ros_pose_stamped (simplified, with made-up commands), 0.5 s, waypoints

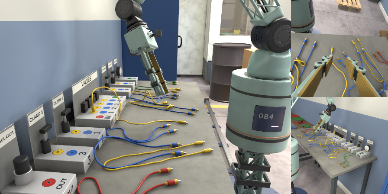R 282 -459 994, 29 42 -86, 95 -21 22, 52. Camera 1160 -372 1249, -94 -16 -31, -17 99 -1
pose: {position: {x: 0.2816, y: -0.4593, z: 0.9942}, orientation: {x: -0.734, y: -0.627, z: -0.254, w: 0.069}}
gripper: {position: 0.0518}

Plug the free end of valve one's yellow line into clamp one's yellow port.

pose: {position: {x: 0.2787, y: -0.3956, z: 0.9133}, orientation: {x: -0.668, y: -0.550, z: -0.387, w: 0.318}}
